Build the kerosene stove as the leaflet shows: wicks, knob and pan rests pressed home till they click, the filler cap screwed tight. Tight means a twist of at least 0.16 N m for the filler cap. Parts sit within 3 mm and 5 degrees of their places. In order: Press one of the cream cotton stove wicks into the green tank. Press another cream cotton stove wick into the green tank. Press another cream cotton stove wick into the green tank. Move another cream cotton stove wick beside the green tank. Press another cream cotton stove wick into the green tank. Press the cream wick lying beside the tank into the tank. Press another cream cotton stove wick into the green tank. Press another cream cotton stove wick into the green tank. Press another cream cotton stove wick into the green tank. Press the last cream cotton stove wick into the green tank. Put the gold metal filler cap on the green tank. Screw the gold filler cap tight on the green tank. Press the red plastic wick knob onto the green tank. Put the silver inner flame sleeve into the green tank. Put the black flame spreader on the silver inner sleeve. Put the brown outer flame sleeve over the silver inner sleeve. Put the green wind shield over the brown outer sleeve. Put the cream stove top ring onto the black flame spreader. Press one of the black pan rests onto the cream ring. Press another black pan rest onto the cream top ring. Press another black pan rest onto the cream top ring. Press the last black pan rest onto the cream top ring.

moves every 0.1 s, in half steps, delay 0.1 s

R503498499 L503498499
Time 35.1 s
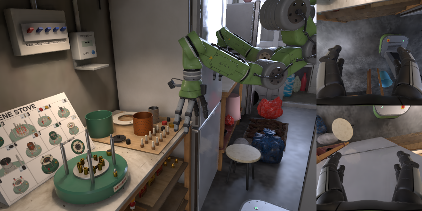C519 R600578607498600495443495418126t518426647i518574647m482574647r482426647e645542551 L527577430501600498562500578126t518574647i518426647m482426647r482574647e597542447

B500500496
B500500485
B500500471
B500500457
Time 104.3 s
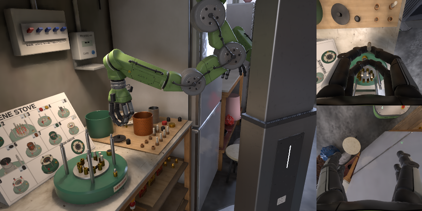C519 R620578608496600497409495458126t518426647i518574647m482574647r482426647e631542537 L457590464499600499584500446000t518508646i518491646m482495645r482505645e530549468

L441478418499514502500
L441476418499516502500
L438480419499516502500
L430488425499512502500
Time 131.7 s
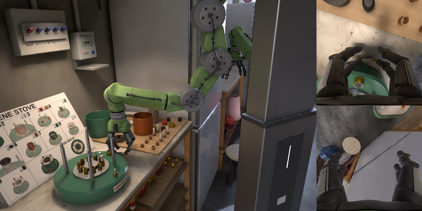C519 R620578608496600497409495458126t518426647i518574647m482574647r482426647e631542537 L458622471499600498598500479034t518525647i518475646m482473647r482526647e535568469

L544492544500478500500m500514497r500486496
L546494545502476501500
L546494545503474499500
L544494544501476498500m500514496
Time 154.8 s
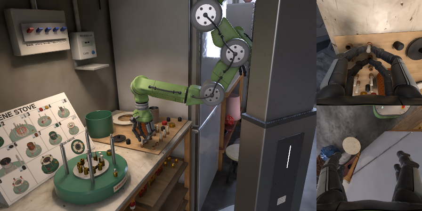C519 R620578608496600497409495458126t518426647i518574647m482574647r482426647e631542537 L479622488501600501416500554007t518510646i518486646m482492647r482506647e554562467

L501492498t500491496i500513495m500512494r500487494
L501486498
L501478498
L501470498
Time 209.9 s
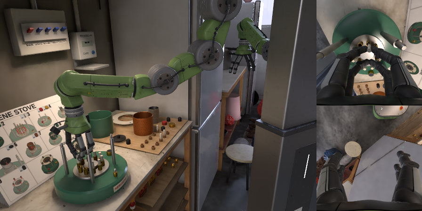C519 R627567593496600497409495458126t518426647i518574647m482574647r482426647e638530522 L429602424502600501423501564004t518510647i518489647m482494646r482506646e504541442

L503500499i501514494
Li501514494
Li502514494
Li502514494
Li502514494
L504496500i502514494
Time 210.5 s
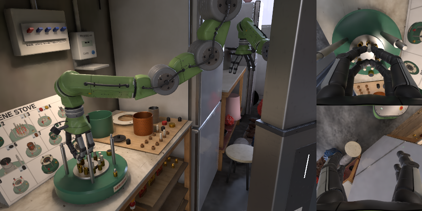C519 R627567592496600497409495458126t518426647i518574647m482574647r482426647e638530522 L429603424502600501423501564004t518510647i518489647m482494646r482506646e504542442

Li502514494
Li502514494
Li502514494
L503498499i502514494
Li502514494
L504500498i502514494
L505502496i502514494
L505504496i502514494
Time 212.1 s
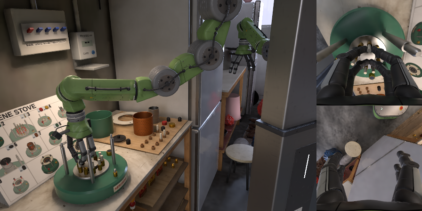C519 R627567592496600497409495458126t518426647i518574647m482574647r482426647e638530522 L430607423502600501423501564004t518510647i518489647m482494646r482506646e505543442

Li502514494
Li502514494
Li502514494
Li502514494
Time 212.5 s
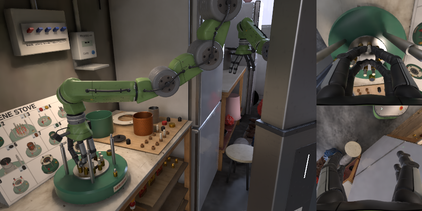C519 R627567592496600497409495458126t518426647i518574647m482574647r482426647e638530522 L430608423502600501423501564004t518510647i518489647m482494646r482506646e505543442

Li502514494
Li502514494
Lt500484492i502523489m500519490r500481490
L503500499t500476487i502533480m500529481r500471481
L503502499t500476486i502534479m500530480r500470480
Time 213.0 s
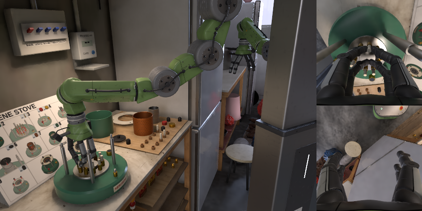C519 R627567592496600497409495458126t518426647i518574647m482574647r482426647e638530522 L430609423502600501423501564003t518509646i518490647m482495645r482505645e505543442

L503502499t500476486i502535478m500530480r500470480
L503502499i502535478
Li502535478
L503502499i502535478
L504506498i502535478
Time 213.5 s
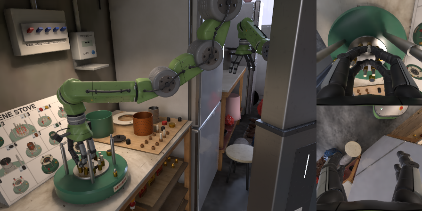C519 R627567592496600497409495458126t518426647i518574647m482574647r482426647e638530522 L430609423502600501423501564003t518509646i518490647m482495645r482505645e505544442

L504510498i502535478
L504514498i502535478
L504518498i502534479
L504522498i502534479
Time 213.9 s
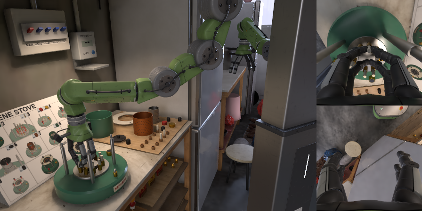C519 R628567593496600497409495458126t518426647i518574647m482574647r482426647e638530522 L429610423501600501423500564003t518508646i518490646m482495645r482505645e505544442

L504524498i502534479
hold
hold
L505522499
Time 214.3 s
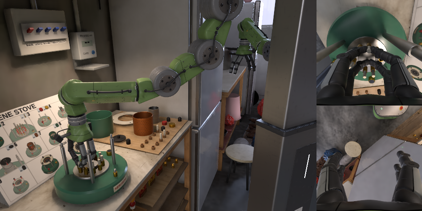C519 R628567593496600497409495458126t518426647i518574647m482574647r482426647e638530522 L429610423500600500423500564003t518508646i518489646m482495645r482505645e505544442

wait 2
L505514499
L505506499
L504502498
L504498498
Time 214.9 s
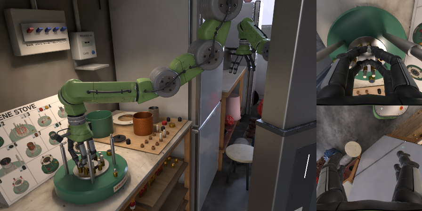C519 R627567593496600497409495458126t518426647i518574647m482574647r482426647e638530522 L429610423501600500423501564003t518508646i518490646m482495645r482505645e505544442

L504496498
L504494498
hold
L504494498
hold
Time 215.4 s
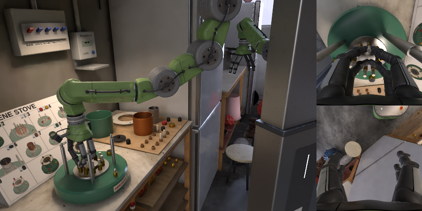C519 R627567592496600497409495458126t518426647i518574647m482574647r482426647e638530522 L429609423502600501423501564003t518509646i518490646m482495645r482505645e505544442

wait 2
L503494499
L503492499
hold
L502494501
hold
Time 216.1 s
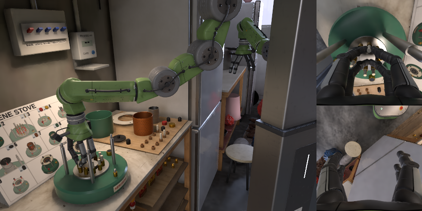C519 R627567592496600497409495458126t518426647i518574647m482574647r482426647e638530522 L430608423502600501423501564003t518509646i518490646m482495645r482505645e505543442

hold
hold
hold
L503494499t500478488i500532482m500527483r500473483
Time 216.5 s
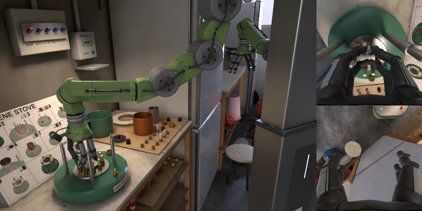C519 R627567592496600497409495458126t518426647i518574647m482574647r482426647e638530522 L429609424502600501423501564003t518509646i518490646m482495645r482505645e505543442

L503488499t500482491i500528486m500523487r500477487
L503484499t500484492i500524488m500520489r500480489
L502482497t500486494i500522490m500517491r500483491
L501480498t500487494i500520491m500515492r500485492
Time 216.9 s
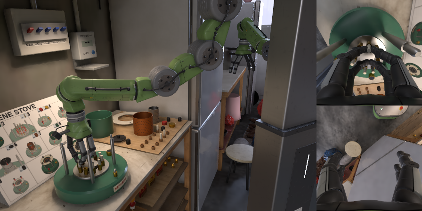C519 R627567592496600497409495458126t518426647i518574647m482574647r482426647e638530522 L429606423502600501423501564004t518509646i518489647m482495645r482505645e505543442

L503482499t500488495i500519492m500514493r500486493
L503486499i500518492m500513493r500487493
L503488499t500489495i500517492m500512494r500487494
Li500516493r500488494
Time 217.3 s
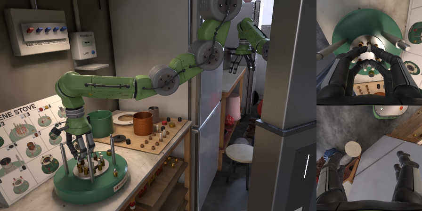C519 R627567592496600497409495458126t518426647i518574647m482574647r482426647e638530522 L429603423502600501423501564004t518509647i518489647m482495645r482506645e505542442

hold
Lt500489495
hold
Li500515493m500511495r500489495
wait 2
L503500499
L503504499
L503506499
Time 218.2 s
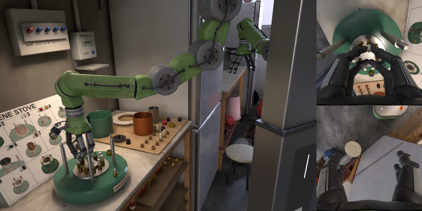C519 R627567592496600497409495458126t518426647i518574647m482574647r482426647e638530522 L429603423502600501423501564004t518510647i518489647m482495646r482506645e505542442

L503508499
L503508499
L503508499
L503508499
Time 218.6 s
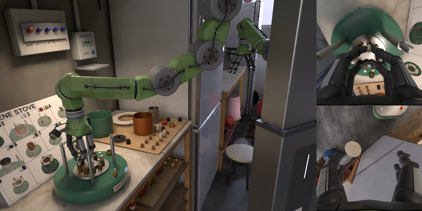C519 R627567592496600497409495458126t518426647i518574647m482574647r482426647e638530522 L429605423502600501423501564004t518510647i518489647m482495646r482506645e505542442

L503510499
L503510499
L503510499
hold
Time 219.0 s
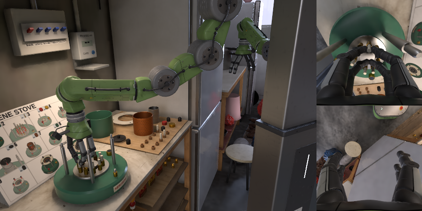C519 R627567592496600497409495458126t518426647i518574647m482574647r482426647e638530522 L429608424502600501423501564004t518510647i518489647m482495646r482506645e505543442

hold
hold
L503500499t500484492i501523488m500519490r500481490
Lt500476486i501534479m500529481r500471481
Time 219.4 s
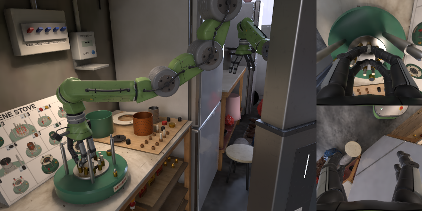C519 R627567592496600497409495458126t518426647i518574647m482574647r482426647e638530522 L429608424502600501423501564004t518509647i518489647m482495645r482506645e505543442

L503502499t500475486i501535479m500530480r500470480
L503502499i501535478m500530480r500470480
L503502499t500476486i501535478
L503502499i501535478
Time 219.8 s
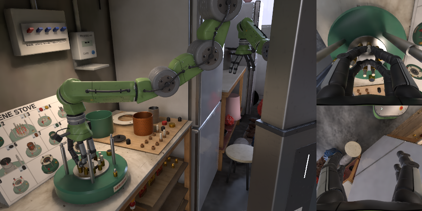C519 R627567592496600497409495458126t518426647i518574647m482574647r482426647e638530522 L429609424502600501423501564003t518509646i518490646m482495645r482505645e505543442

L503506499
L503508499
L503510499
L503516499
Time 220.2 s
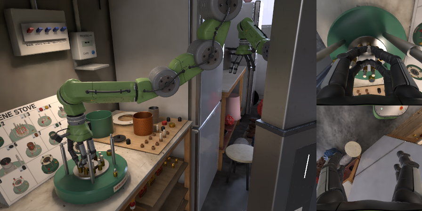C519 R627567592496600497409495458126t518426647i518574647m482574647r482426647e638530522 L429609423502600501423501564003t518508646i518489646m482495645r482505645e505544442

L503518499
L504520498
L504522498
hold
hold
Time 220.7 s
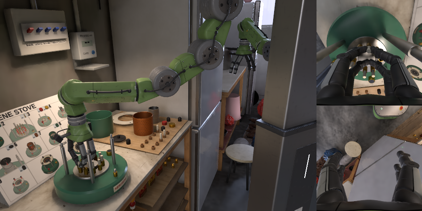C519 R628567593496600497409495458126t518426647i518574647m482574647r482426647e638530522 L429610423500600500423500564003t518508646i518489646m482495645r482505645e505544442

L503512499
L503506499
L504502498
L504498498
L504496498
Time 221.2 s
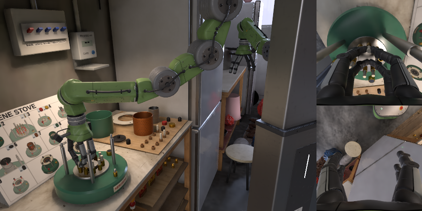C519 R627567592496600497409495458126t518426647i518574647m482574647r482426647e638530522 L429609423502600501423501564003t518508646i518489646m482495645r482505645e505544442

L504494498
L503494499
L503492499
hold
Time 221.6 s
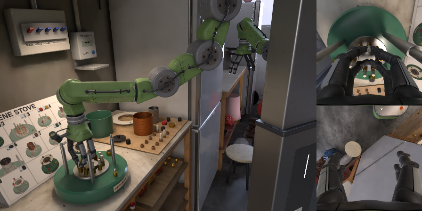C519 R627567592496600497409495458126t518426647i518574647m482574647r482426647e638530522 L429609423502600501423501564003t518508646i518489646m482495645r482505645e505543442

hold
hold
hold
L503500499
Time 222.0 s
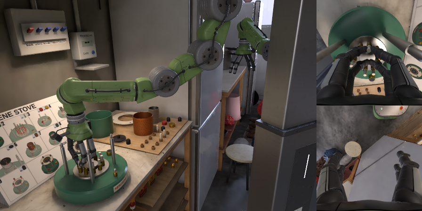C519 R627567592496600497409495458126t518426647i518574647m482574647r482426647e638530522 L429608423502600501423501564003t518508646i518489646m482495645r482505645e505543442

hold
hold
hold
L503496499
L503494499
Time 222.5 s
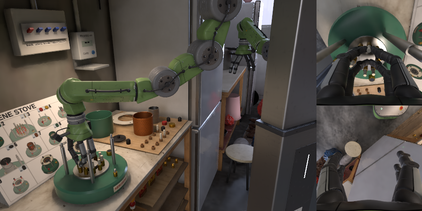C519 R627567592496600497409495458126t518426647i518574647m482574647r482426647e638530522 L430608423502600501423501564003t518508646i518489646m482495645r482505645e505543442

hold
hold
hold
L501494498t500480490i500530484m500525485r500475485
L501488498t500483492i500526487m500521488r500479488
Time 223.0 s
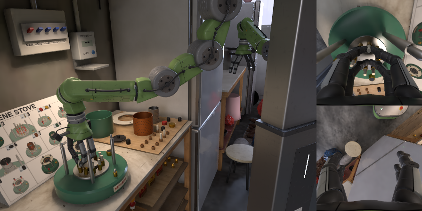C519 R627567592496600497409495458126t518426647i518574647m482574647r482426647e638530522 L430608423502600501423501564003t518508646i518489646m482495645r482505645e505543442

L503480499t500485493i500523489m500518490r500482490
L503476499t500486494i500521491m500516492r500484492
L503478499t500487494i500519491m500515493r500485493
L502480501t500488494i500518492m500514493r500486493
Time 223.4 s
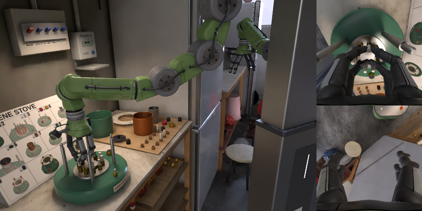C519 R627567592496600497409495458126t518426647i518574647m482574647r482426647e638530522 L429604423502600501423501564004t518509647i518489647m482495645r482505645e505542442

L503484499t500489495m500513494r500487494
L503488499i500517493m500512494r500488494
L503492499
Li500516493
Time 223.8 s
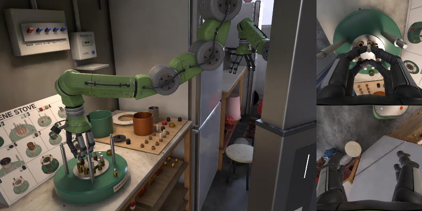C519 R627567592496600497409495458126t518426647i518574647m482574647r482426647e638530522 L429601424502600501423501564004t518509647i518489647m482495646r482506645e505542442

Lr500489495
Lt500490496m500511495
hold
hold
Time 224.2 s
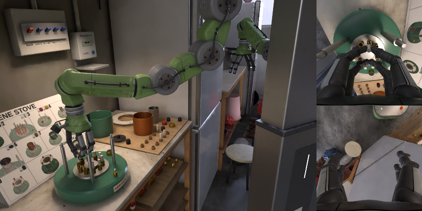C519 R627567592496600497409495458126t518426647i518574647m482574647r482426647e638530522 L429601424502600501423501564004t518509647i518489647m482495646r482506646e505542442

L501504498t500490495
L501508498
L504510498
L504510498
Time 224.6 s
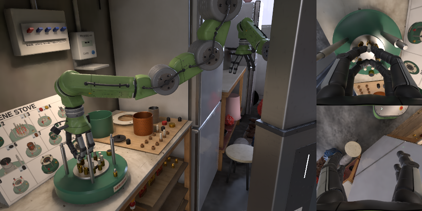C519 R627567592496600497409495458126t518426647i518574647m482574647r482426647e638530522 L429603423502600501423501564004t518509647i518489647m482495646r482506646e505542442

L503512499
L503510499
L503510499
L503510499
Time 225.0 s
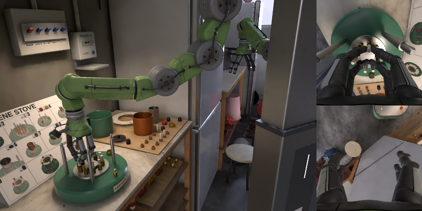C519 R627567592496600497409495458126t518426647i518574647m482574647r482426647e638530522 L429606423502600501423501564004t518509647i518489647m482495646r482506646e505543442

L503512499
L503512499
hold
hold
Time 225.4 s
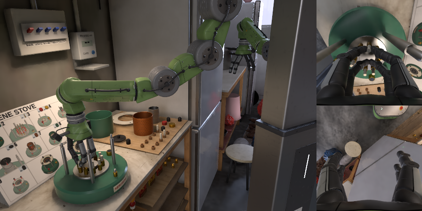C519 R627567592496600497409495458126t518426647i518574647m482574647r482426647e638530522 L429608423502600501423501564004t518509647i518489647m482495646r482506646e505543442

hold
L503500499t500484492i501524488m500519489r500481489
Lt500476487i501534479m500529481r500471481
L503502499t500475486i501535478m500530480r500470480
L501502498i501535478m500530480r500470480
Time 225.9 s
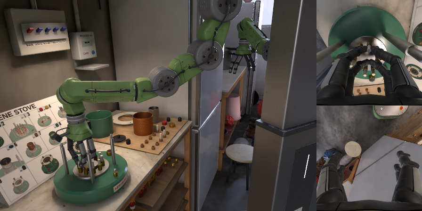C519 R627567592496600497409495458126t518426647i518574647m482574647r482426647e638530522 L429609423502600501423501564003t518508646i518489647m482495645r482505645e505543442

L501502498t500476486i501535478
L503502499i501536478
L503504499
L503508499
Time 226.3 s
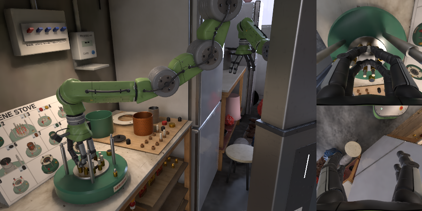C519 R627567592496600497409495458126t518426647i518574647m482574647r482426647e638530522 L429609423502600501423501564003t518508646i518489647m482495645r482505645e505543442

L503508499
L503510499
hold
L503510499
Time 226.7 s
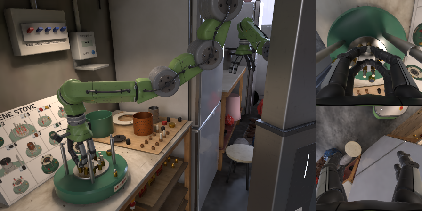C519 R628567593496600497409495458126t518426647i518574647m482574647r482426647e638530522 L429609423501600501423501564003t518508646i518489647m482495645r482505645e505544442

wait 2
L503512499
L505514499
L505516499
L504518500
L504522500
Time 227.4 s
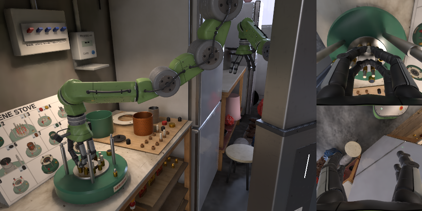C519 R628567593496600497409495458126t518426647i518574647m482574647r482426647e638530522 L429610423501600500423501564003t518508646i518489647m482495645r482505645e505544442

L507524500
hold
hold
hold
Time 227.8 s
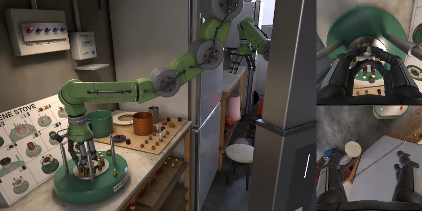C519 R628567593496600497409495458126t518426647i518574647m482574647r482426647e638530522 L429610423500600500423500564003t518508646i518489646m482495645r482505645e505544442

hold
hold
L504526500
L506530501
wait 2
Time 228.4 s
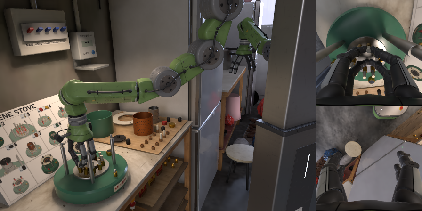C519 R628567593496600497409495458126t518426647i518574647m482574647r482426647e638530522 L429610423500600499423500564003t518508646i518489646m482495645r482505645e505544442

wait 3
L505520499
L505514499
L505508499
L505504499
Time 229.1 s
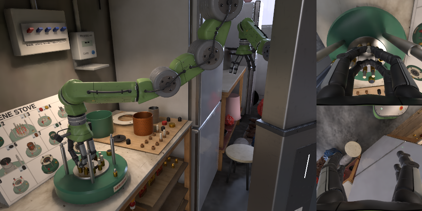C519 R628567593496600497409495458126t518426647i518574647m482574647r482426647e638530522 L429610423501600500423501564003t518508646i518489646m482495645r482505645e505544442

L504500498
L504498498
L503498499
L503498499
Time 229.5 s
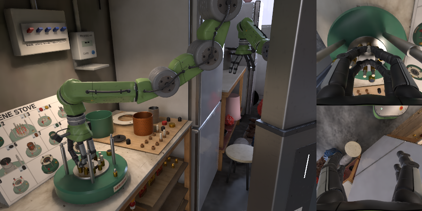C519 R627567592496600497409495458126t518426647i518574647m482574647r482426647e638530522 L429609423502600501423501564003t518508646i518489646m482495645r482505645e505544442

hold
hold
hold
L503496499
L503494499
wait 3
L501494498
hold
hold
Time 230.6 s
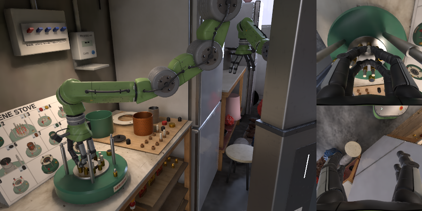C519 R627567592496600497409495458126t518426647i518574647m482574647r482426647e638530522 L429609423502600501423501564003t518508646i518489647m482495645r482505645e505543442

hold
hold
L501492498
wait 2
L504498500
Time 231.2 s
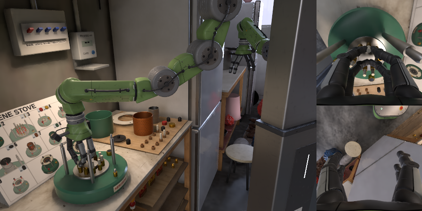C519 R627567592496600497409495458126t518426647i518574647m482574647r482426647e638530522 L429608423502600501423501564003t518508646i518489647m482495645r482505645e504543442

hold
hold
hold
hold
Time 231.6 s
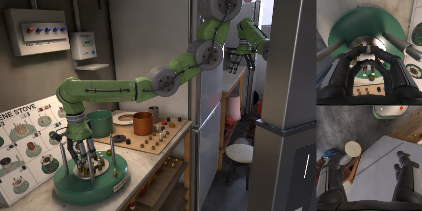C519 R627567592496600497409495458126t518426647i518574647m482574647r482426647e638530522 L429608423502600501423501564003t518508646i518489647m482495645r482505645e505543442

L503494499t500479488i500533481m500527483r500473483
L503486499t500482491i500528485m500523487r500477487
L503480499t500484492i500525487m500520489r500480489
L503478499t500486493i500522489m500517491r500483491
